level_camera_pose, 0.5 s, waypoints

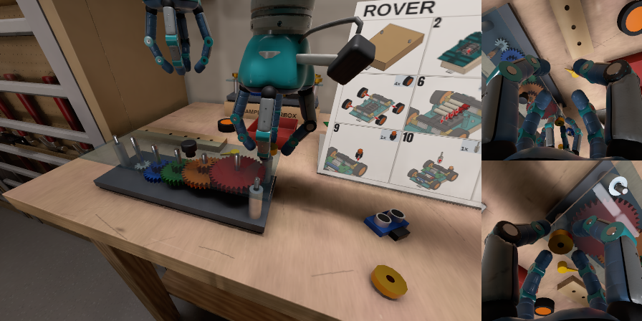R 40 115 218, 0 100 -1, -95 1 31, 35, tips 0 -24 124, 24 0 123, 0 25 124, -24 0 123. L -102 26 349, 0 100 0, -7 0 100, 36, tips 0 25 123, 24 0 123, 0 -25 123, -25 0 123. Base. Head 26 33. Camera 199, 0 55 84, 100 0 0
R510529304500600499405501531035t500500500i500500500m500500500r500500500 L475506337500600500493500600036t500500500i500500500m500500500r500500500 B500500500 E500500

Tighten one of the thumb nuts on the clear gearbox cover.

R510529304501600498425500434035i501500500
